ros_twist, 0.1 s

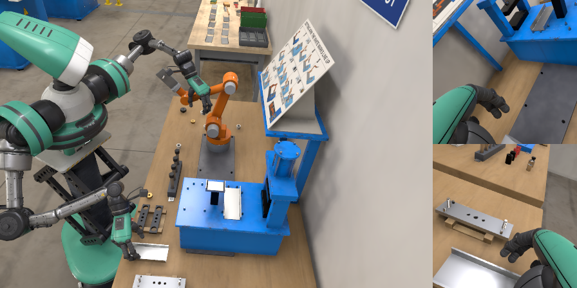R 496 -221 52, 35 15 -93, 39 -92 0, 65, tips 15 7 124, 23 87 126, 7 87 126, -10 40 66, -21 39 60. L 421 332 300, 0 -3 -100, -98 18 -1, 67, tips 15 -6 124, 24 -87 125, 6 -88 126, -10 -40 66, -21 -39 60. Base. Camera 939 -616 1005, -31 70 -64, 89 45 6

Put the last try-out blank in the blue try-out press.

right_twist: {linear: {x: -0.001, y: 0.005, z: -0.088}, angular: {x: 0.00, y: 0.00, z: 0.00}}
right_gripper: {position: 0.065}
right_thumb: {thumb_x: 0.000, thumb_y: 0.000, thumb_z: 0.000}
right_index: {index_x: 0.000, index_y: 0.000, index_z: 0.000}
right_middle: {middle_x: 0.000, middle_y: 0.000, middle_z: 0.000}
right_ring: {ring_x: 0.000, ring_y: 0.000, ring_z: 0.000}
right_little: {little_x: 0.000, little_y: 0.000, little_z: 0.000}
left_twist: {linear: {x: 0.000, y: 0.000, z: 0.000}, angular: {x: 0.00, y: 0.00, z: 0.00}}
left_gripper: {position: 0.067}
left_thumb: {thumb_x: 0.000, thumb_y: 0.000, thumb_z: 0.000}
left_index: {index_x: 0.000, index_y: 0.000, index_z: 0.000}
left_middle: {middle_x: 0.000, middle_y: 0.000, middle_z: 0.000}
left_ring: {ring_x: 0.000, ring_y: 0.000, ring_z: 0.000}
left_little: {little_x: 0.000, little_y: 0.000, little_z: 0.000}
cmd_vel: {linear: {x: 0.000, y: 0.000}, angular: {z: 0.00}}
